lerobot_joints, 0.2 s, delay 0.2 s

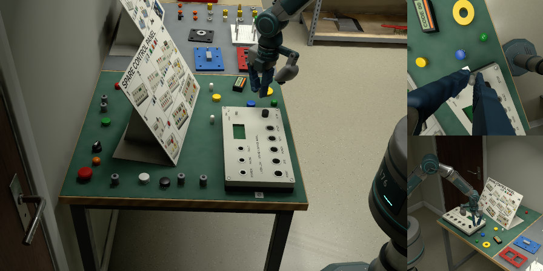R joints 42 41 101 -1 37 -83, 448 -375 100, 0 -1 -100, -67 74 0, 12. Torso joints 280. Base. Camera 784 797 911, -10 -76 -64, -99 10 4
{"j1.pos": 41.8, "j2.pos": 41.4, "j3.pos": 101.0, "j4.pos": -0.6, "j5.pos": 37.4, "j6.pos": -83.4, "grip.pos": 14, "t1.pos": 280.0, "forward.pos": 0.0, "left.pos": 0.0, "turn_left.pos": 0.0}

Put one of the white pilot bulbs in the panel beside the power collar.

{"j1.pos": 31.6, "j2.pos": 38.1, "j3.pos": 107.6, "j4.pos": 0.2, "j5.pos": 34.3, "j6.pos": -71.5, "grip.pos": 1, "t1.pos": 280.0, "forward.pos": 0.0, "left.pos": 0.0, "turn_left.pos": 0.0}
